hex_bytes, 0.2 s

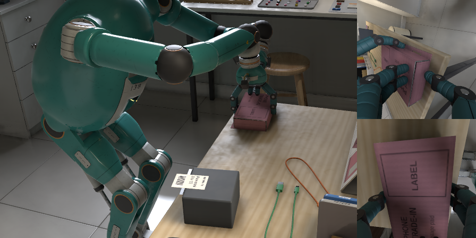R 182 698 1339, 9 100 -3, -94 9 33, 94, tips 0 -55 146, 12 55 146, -12 55 147. L 193 692 1441, -21 64 -74, 10 76 64, 26, tips 0 22 145, 12 -21 146, -12 -22 146. Base. Camera 725, -4 47 88, 100 8 0

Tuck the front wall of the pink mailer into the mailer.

8008008008008008003EB8007557F68008A57F38008987F2800800800800800800D0B800800800800800800800818808800800800
